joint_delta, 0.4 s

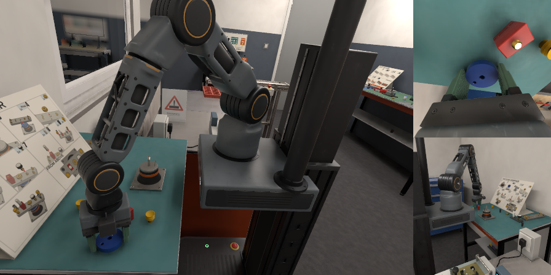R joints -38 44 110 0 26 106, 393 265 22, 0 0 -100, -93 -37 0, 58. Torso joints 552. Base. Camera 234 634 480, -10 -89 -44, -99 6 10

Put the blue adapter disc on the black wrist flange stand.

R526365570500564339490 B500500500
